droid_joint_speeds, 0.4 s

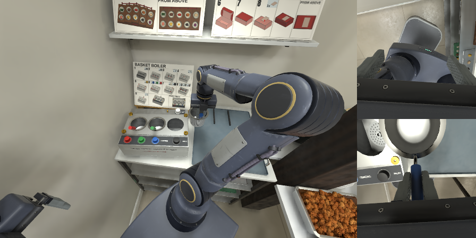R joints 12 -11 -25 108 -22 71 19, 246 -458 297, 0 0 -100, -78 -63 0, 18. L joints -42 -12 -4 113 -16 91 60, 250 157 383, 0 0 -100, 34 -94 0, 110. Torso joints 594. Base. Head -47 48. Camera 24 -58 766, 46 -49 -74, -73 -68 0

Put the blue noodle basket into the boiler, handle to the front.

[-0.25, 0.18, 0.50, -0.11, 0.01, 0.18, 0.68, 1.00, 0.00, 0.00, 0.00, 0.00, 0.00, 0.00, 0.00, 0.00, 0.000, 0.000, 0.000, 0.000, 0.00, 0.00]
